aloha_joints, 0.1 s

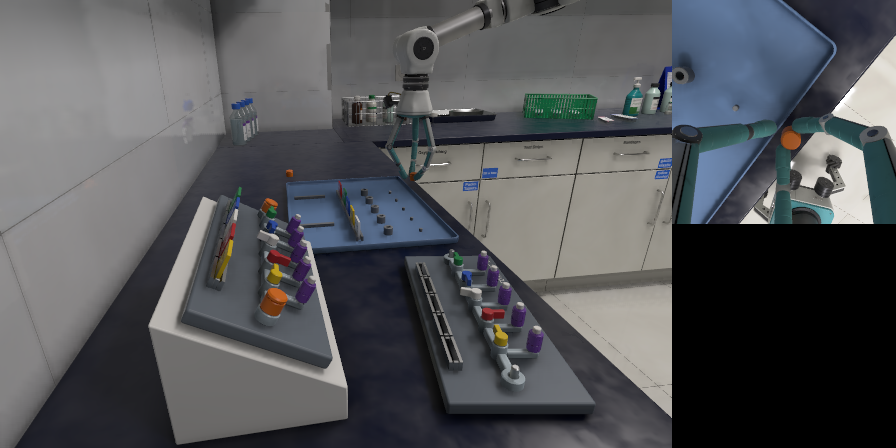R joints 93 107 -113 91 -92 69 -1, 269 -643 46, 0 0 -100, -97 24 0, 20, tips 0 -15 198, 15 8 199, -15 7 199. Torso joints 442. Base. Camera 883 165 326, -41 -83 -38, -89 45 -2
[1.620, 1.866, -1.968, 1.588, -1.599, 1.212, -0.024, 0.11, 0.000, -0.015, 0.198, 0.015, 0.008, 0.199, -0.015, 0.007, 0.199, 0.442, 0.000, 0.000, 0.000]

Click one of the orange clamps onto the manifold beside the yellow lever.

[1.620, 1.866, -1.966, 1.587, -1.599, 1.215, -0.024, 0.03, 0.000, -0.016, 0.198, 0.012, 0.007, 0.199, -0.012, 0.007, 0.199, 0.442, 0.000, 0.000, 0.000]
